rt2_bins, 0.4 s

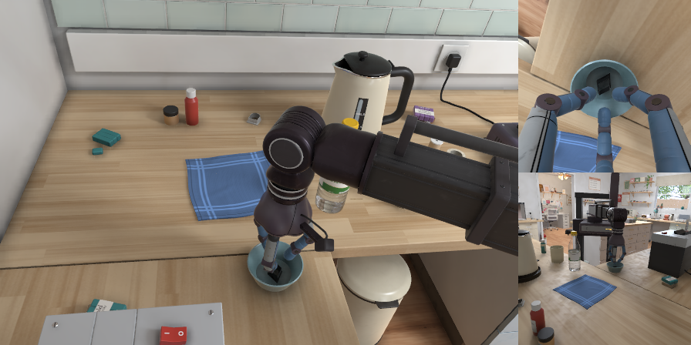R 693 157 60, 0 0 -100, 70 71 0, 24, tips 0 -21 146, 17 10 146, -17 10 146. Camera 484 544 623, 42 -63 -66, -79 -61 7

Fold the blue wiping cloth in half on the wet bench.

0 129 128 132 128 128 128 209 128 128 128 129 128 128 127 128 129
